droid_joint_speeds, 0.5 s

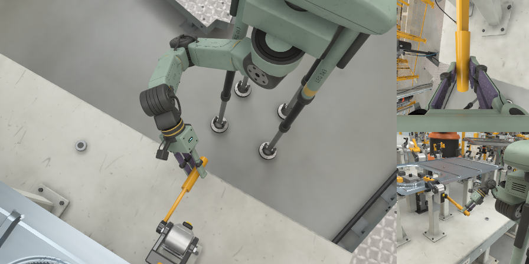R joints 103 49 -72 141 -81 93 33, 541 -38 863, 31 64 -71, 16 -77 -62, 25. Torso joints 618. Camera 708 63 1850, -26 -15 -95, -50 87 0

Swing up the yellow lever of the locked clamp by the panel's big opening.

[-0.10, 0.20, 0.26, 0.06, 0.21, -0.08, 0.53, 0.84, 0.001]
